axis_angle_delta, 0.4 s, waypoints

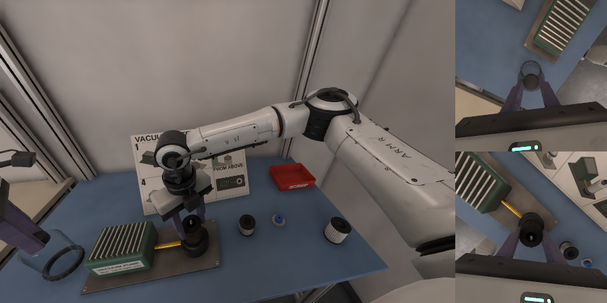R 412 -33 106, 0 0 -100, 36 -93 0, 53. L 491 313 155, 0 0 -100, -90 -43 0, 39. Base. Camera 152 -34 522, 77 -32 -56, -39 -92 0

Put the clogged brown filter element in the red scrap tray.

right position: 0.0 0.0 1.1; rotation: 0.94 -0.34 -0.07 0.1; gripper: 4.3
left position: 0.0 0.0 0.0; rotation: -0.16 0.41 -0.90 0.1; gripper: 0.0
